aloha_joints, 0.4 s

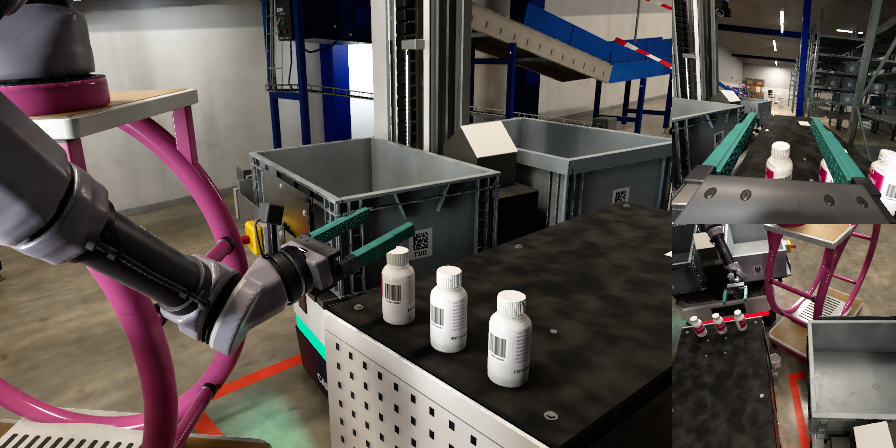R joints 69 101 32 113 55 69 -39, 685 -80 833, 69 69 19, 71 -71 0, 80. Camera 755 -798 1073, -17 93 -31, 98 17 -5
[1.197, 1.762, 0.562, 1.970, 0.952, 1.209, -0.674, 1.00]

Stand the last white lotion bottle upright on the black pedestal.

[1.238, 1.673, 0.583, 2.078, 0.983, 1.188, -0.674, 1.00]
